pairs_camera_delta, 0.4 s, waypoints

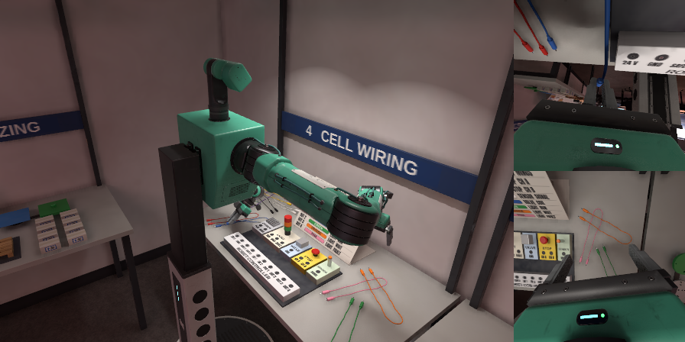R 434 240 1276, 25 74 62, 72 28 -63, 110. L -138 264 1797, -65 75 8, 35 39 -85, 11. Base. Camera 1089, -1 -91 -42

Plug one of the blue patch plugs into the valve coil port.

R: position x=+0 y=+0 z=+0 | L: position x=+88 y=-5 z=-124 rotation rx=+5.8 ry=+7.4 rz=-16.0 grip=-11 | base forward=+0 left=+0 turn_left=+0.0
